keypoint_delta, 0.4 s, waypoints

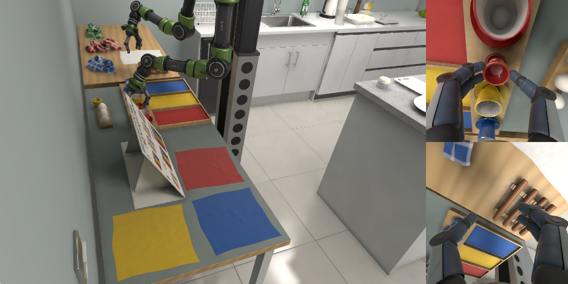R -447 707 1880, 1 100 0, 48 0 88, 70, tips 0 -44 146, 12 43 147, -12 43 147. L -320 807 1366, 0 100 0, -92 0 -40, 40, tips 0 29 145, 12 -27 147, -12 -29 147. Base. Camera 1685, 5 60 80, 100 -8 0

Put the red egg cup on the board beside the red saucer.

R500500500503500504498500497t500499500i500499500m500500500 L502504501513500505486500494t500494499i500505499m500505499 B500500500
